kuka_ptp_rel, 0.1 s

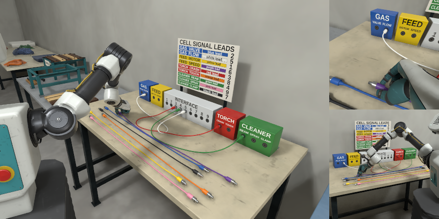R joints -30 136 95 -122 30 -33, 560 -466 15, 47 17 -87, 34 -94 0, 4, tips 16 33 125, 16 60 127, 6 44 74, -10 41 66, -21 39 59. Torso joints 217. Base. Camera -647 -259 587, 84 -35 -42, -38 -92 1

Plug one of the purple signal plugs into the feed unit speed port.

GRIP(0.0)
SET_thumb({thumb_x 1.0, thumb_y 9.3, thumb_z -2.6})
SET_index({index_x 1.1, index_y -8.0, index_z -2.3})
SET_ring({ring_x 0.0, ring_y 0.0, ring_z -1.1})
SET_little({little_x -0.2, little_y 0.0, little_z -1.0})
